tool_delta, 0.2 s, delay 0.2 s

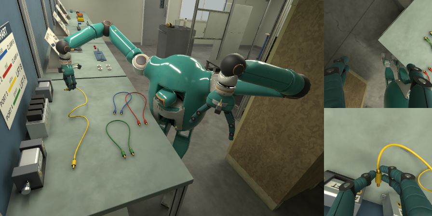R -494 532 971, 0 100 0, 77 0 -64, 8, tips 0 -12 145, 12 12 146, -12 14 147. L 231 384 513, 0 100 0, -90 0 43, 126, tips 0 75 145, 12 -74 147, -12 -74 147. Base. Camera 629, 7 53 84, 99 -12 0

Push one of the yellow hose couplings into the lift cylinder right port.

R499502500500500500492t500522489i500483492m500481492 L502499501500500500500 B497496500
